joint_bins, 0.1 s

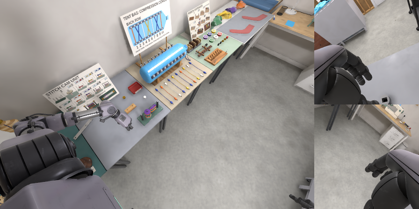R joints -8 58 125 41 -69 32, 455 -425 329, 0 0 -100, 100 0 0, 96, tips 15 -12 123, 26 105 124, 5 106 125, -16 106 122, -40 102 103. L joints -34 52 108 84 -55 -81, 228 388 81, 0 0 -100, -25 97 0, 37, tips 15 -21 125, 23 -73 125, 5 -73 125, -11 -40 66, -27 -38 59. Torso joints 802. Base. Head 45 62. Camera 205 46 916, 33 33 -88, 71 -71 0

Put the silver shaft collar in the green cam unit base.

128 128 128 128 128 128 255 128 128 128 128 128 128 128 128 128 128 128 128 128 128 128 132 121 122 125 124 123 98 128 128 128 128 128 128 128 128 128 128 128 128 128 128 128 128 128 128 128 128 128
